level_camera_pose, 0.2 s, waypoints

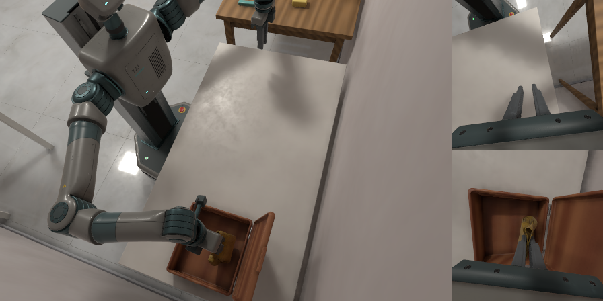R -130 908 89, 22 97 -10, 89 -24 -39, 8. L 53 907 917, -3 100 -6, 43 7 90, 24. Base. Camera 1042, -10 90 42, 99 11 0
R468727272522597490589476461008 L513727479497600494543507590024 B500500500

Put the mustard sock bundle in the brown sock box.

R467735273522597490589476461005 B501499500
